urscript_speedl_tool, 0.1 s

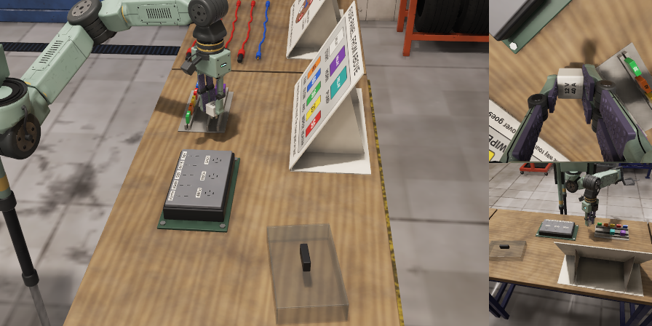R -90 766 1339, 0 100 0, -71 0 70, 27. Base. Camera 1757, -1 58 82, 100 2 0

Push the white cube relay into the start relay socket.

speedl(in_tool([0.064, -0.089, 0.005, 0.00, -0.01, 0.72]), a=5)
rq_move(216)
set_base([0.000, 0.000, 0.00])
